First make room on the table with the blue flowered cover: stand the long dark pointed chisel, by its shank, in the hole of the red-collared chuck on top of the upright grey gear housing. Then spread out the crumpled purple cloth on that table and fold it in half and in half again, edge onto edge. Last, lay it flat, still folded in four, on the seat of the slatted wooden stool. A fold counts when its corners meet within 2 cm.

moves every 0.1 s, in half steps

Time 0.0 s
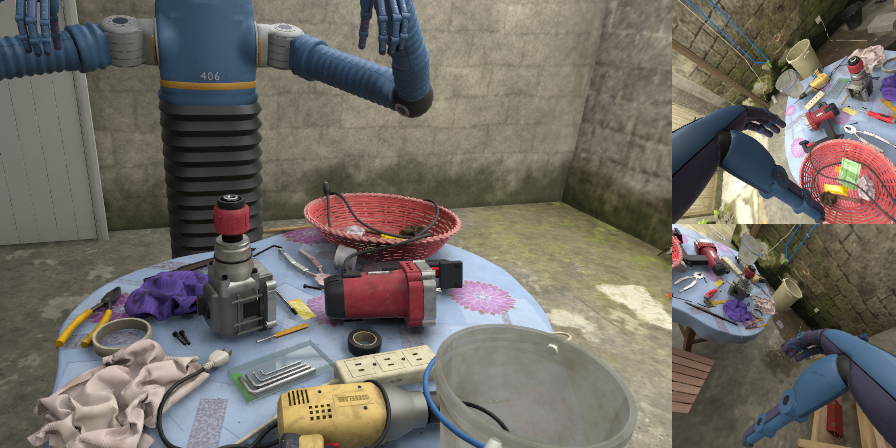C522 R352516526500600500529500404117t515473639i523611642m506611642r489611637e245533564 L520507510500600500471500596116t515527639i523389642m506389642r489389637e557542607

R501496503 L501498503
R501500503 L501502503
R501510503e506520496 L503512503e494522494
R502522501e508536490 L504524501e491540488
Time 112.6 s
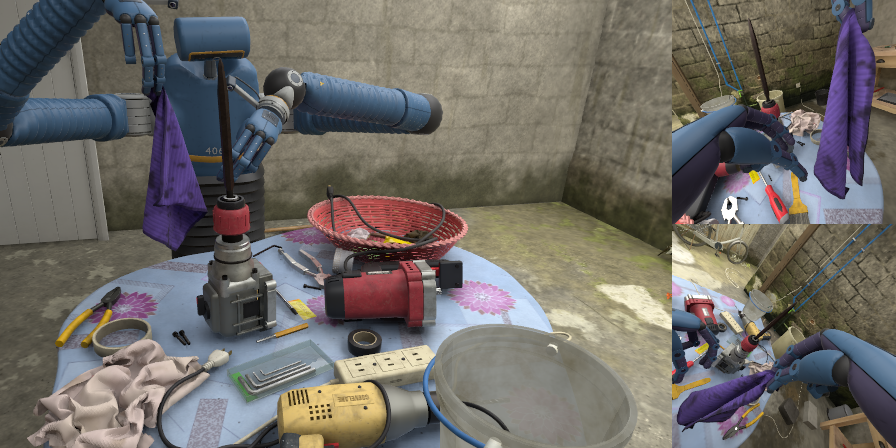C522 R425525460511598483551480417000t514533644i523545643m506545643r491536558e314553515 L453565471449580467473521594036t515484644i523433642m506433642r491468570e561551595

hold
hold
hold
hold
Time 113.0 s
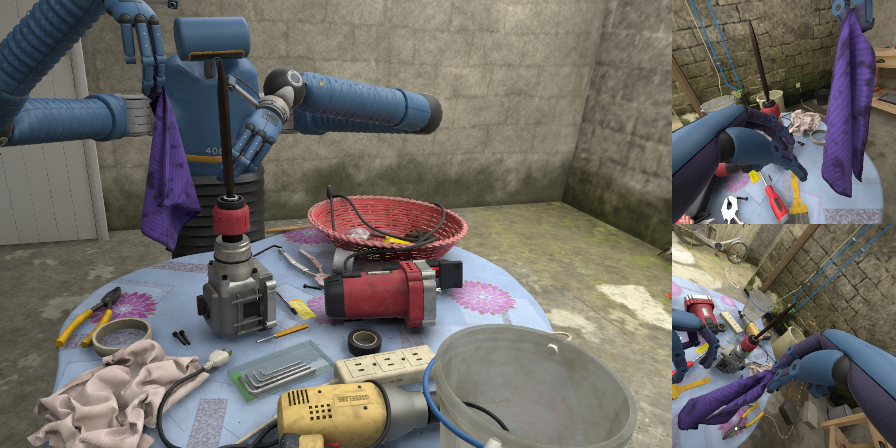C522 R425525460511598483551480417000t514533644i523545643m506545643r491536558e314553515 L453565471449580467473521594036t515484644i523433642m506433642r491468570e561551594

hold
hold
hold
hold
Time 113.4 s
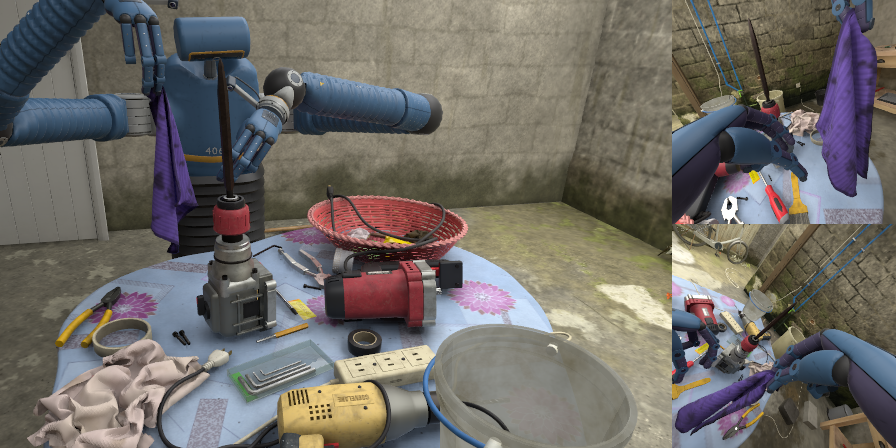C522 R425525460511598483551480417000t514533644i523545643m506545643r491536558e314553515 L453565471449580467473521594036t515484644i523433642m506433642r491468570e561551594

hold
hold
hold
hold
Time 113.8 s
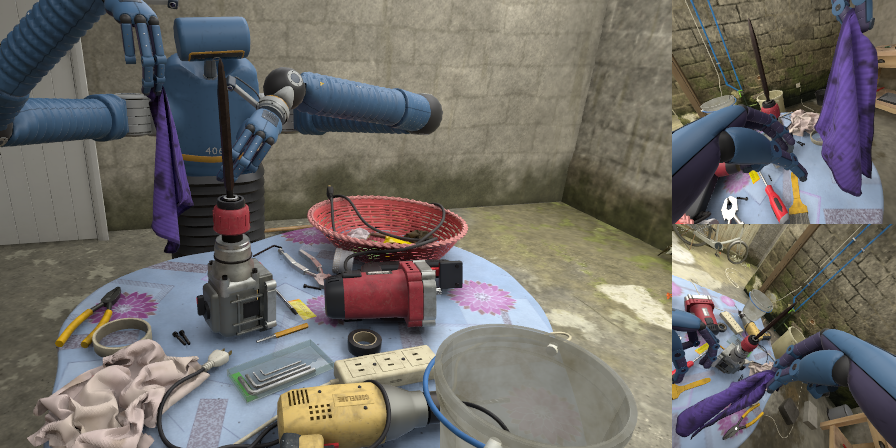C522 R425525460511598483551480417000t514533644i523545643m506545643r491536558e314553515 L453565471449580467473521594036t515484644i523433642m506433642r491468570e561551595

hold
hold
hold
hold
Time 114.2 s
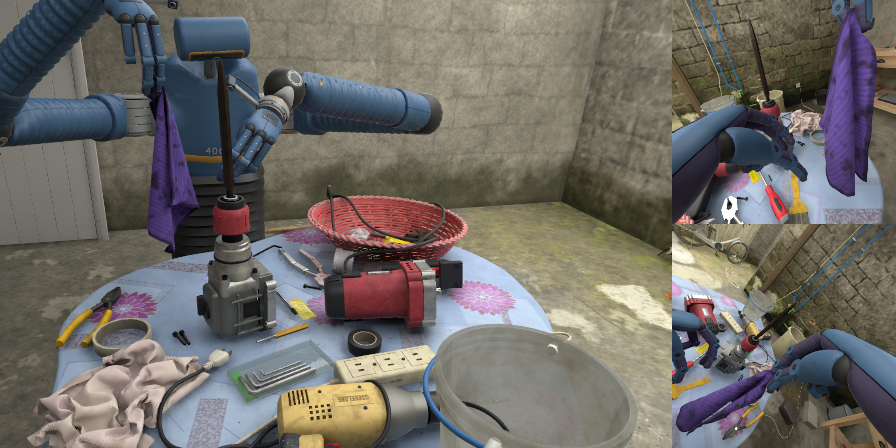C522 R425525460511598483551480417000t514533644i523545643m506545643r491536558e314553515 L453565471449580467473521594036t515484644i523433642m506433642r491468570e561551595

hold
hold
hold
hold
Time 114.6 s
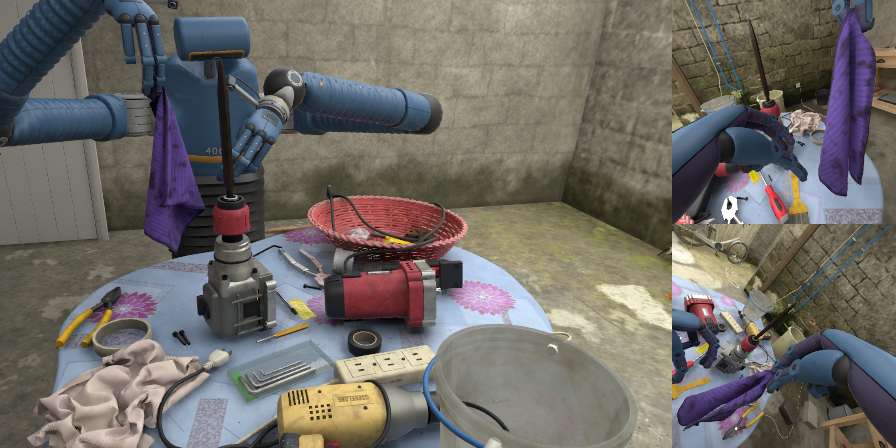C522 R425525460511598483551480417000t514533644i523545643m506545643r491536558e314553515 L453565471449580467473521594036t515484644i523433642m506433642r491468570e561551595

hold
hold
hold
hold
